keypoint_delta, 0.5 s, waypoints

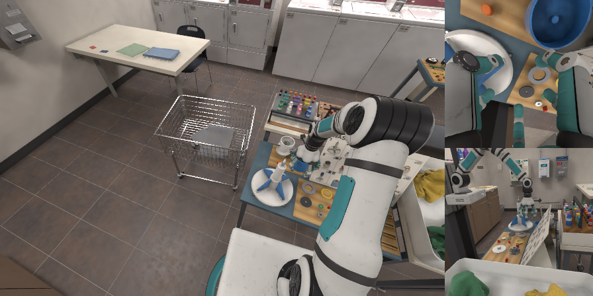R 408 777 489, 3 100 -6, 59 -6 -81, 88, tips 0 -52 147, 49 -16 147, 31 42 147, -31 42 147, -49 -16 147. Base. Camera 1644, 0 79 62, 100 0 0

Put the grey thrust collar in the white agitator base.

R565561435472495495518506526t500500500i500500500m500500500r500500500l500500500 B500500500
